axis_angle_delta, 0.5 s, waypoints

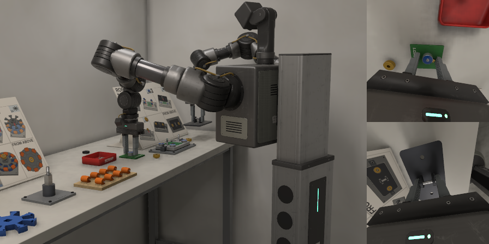R 581 -194 97, -1 0 -100, -94 -33 1, 37. L 510 263 23, 0 0 -100, 99 15 0, 41. Base. Camera -976 1394 430, 71 -68 -15, -69 -72 -1

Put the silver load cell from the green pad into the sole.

right position: 0.0 0.0 0.1; rotation: 0.55 -0.33 0.77 0.3; gripper: 0.0
left position: 0.0 0.0 0.0; gripper: 0.1
base: 0.0 0.0 0.0
